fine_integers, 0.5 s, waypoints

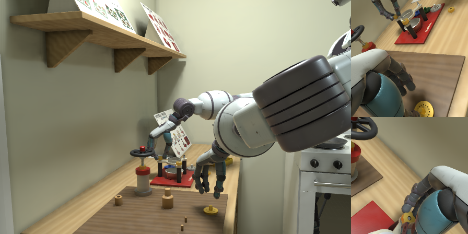R 844 -121 115, -1 0 -100, 91 42 0, 17, tips 21 38 153, 34 74 154, 9 76 154. L 528 151 86, 0 1 -100, -85 53 0, 40, tips 21 -28 153, 34 -88 154, 9 -88 154. Base. Camera 281 1089 457, 37 -92 -12, -93 -37 -1
84400,-12067,11548,-16882,-26426,24,1681,2064,3781,15268,3359,7444,15436,887,7559,15395,52806,15128,8589,-15192,27422,107,3968,2126,-2788,15323,3364,-8769,15437,918,-8825,15423,0,0,0

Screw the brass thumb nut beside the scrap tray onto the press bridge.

84340,-11959,11443,-25722,-18042,-10,190,2285,4829,15019,3274,6731,15167,865,6936,15149,52805,15118,8603,-15190,27418,109,3967,2142,-2826,15328,3360,-8689,15433,916,-8833,15419,-26,9,-3
